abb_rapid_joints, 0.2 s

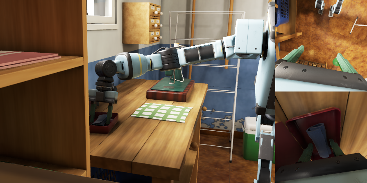R joints 43 76 -5 49 83 -75 -46, 399 -789 26, 28 -1 -96, -10 99 -4, 56. L joints 136 11 -84 96 108 -97 87, 432 -14 260, 0 0 -100, 0 100 0, 110. Torso joints 372. Camera 1416 -333 405, -93 -28 -23, -29 96 1
T_ROB_R: MoveAbsJ [43.1,75.6,-4.8,49.0,83.2,-74.7,-46.1], vmax, fine, tool0;
T_ROB_R: g_MoveTo 55.9;
T_ROB_L: MoveAbsJ [136.5,11.3,-84.3,96.3,107.7,-96.8,87.0], vmax, fine, tool0;
T_ROB_L: g_MoveTo 110.0;
Set_torso [372.1];

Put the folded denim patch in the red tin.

T_ROB_R: MoveAbsJ [42.3,77.8,-3.6,51.0,84.2,-76.6,-44.6], vmax, fine, tool0;
T_ROB_R: g_MoveTo 41.9;
